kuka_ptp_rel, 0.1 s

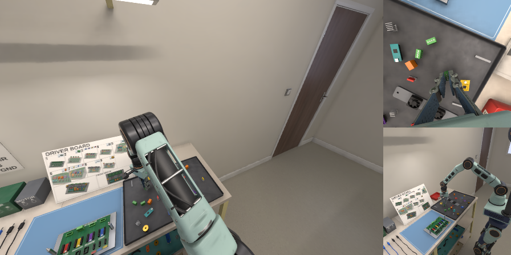R joints -18 51 -6 89 6 41 63, 568 132 36, 0 -1 -100, 81 59 0, 11. Torso joints 441. Base. Camera 1 96 742, 78 -38 -51, -44 -90 0

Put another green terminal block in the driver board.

PTP_REL {A1 -0.06, A2 -0.77, A3 -0.09, A4 0.18, A5 -0.04, A6 0.61, A7 0.05}
GRIP(0.0)
